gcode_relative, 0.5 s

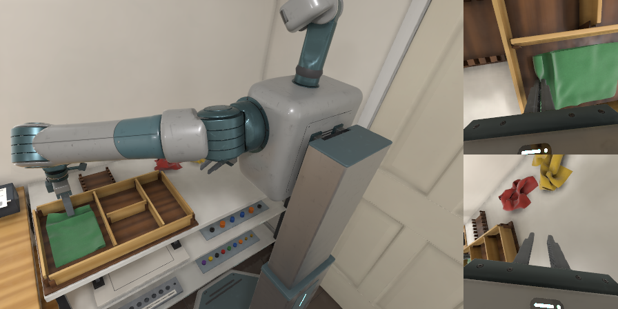R 494 -28 79, 47 33 -82, -43 -72 -54, 34. L 579 555 21, -10 0 -100, -100 1 10, 4. Base. Camera -319 550 855, 62 -56 -56, -60 -79 12

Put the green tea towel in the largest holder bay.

T2 G91 G1 X5.7 Y0.2 Z3.3 A-0.1 B-2.2 C0.0 S17.0
